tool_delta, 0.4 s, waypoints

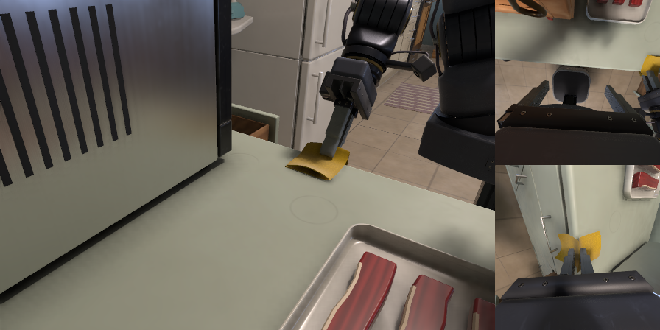R 128 241 473, -35 79 -51, -44 -62 -65, 11. L 348 76 317, 0 100 0, -82 0 57, 110. Camera 1130, 1 49 87, 100 -2 0

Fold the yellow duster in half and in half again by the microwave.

R500499498500500500498 L500500500500500500500
